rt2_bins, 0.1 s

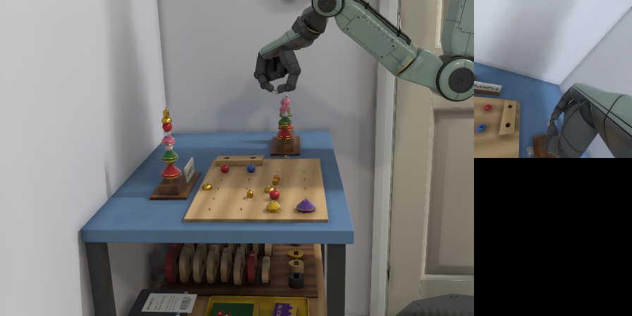R 544 48 934, 7 -2 -100, 90 -44 7, 4, tips 22 38 129, 24 69 131, 8 54 77, -14 51 68. Base. Camera 276 1308 1155, 27 -92 -29, -96 -27 -4

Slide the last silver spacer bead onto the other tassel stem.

0 126 113 133 128 128 128 255 128 128 128 128 128 128 128 128 128 128 128 128 128 128 128
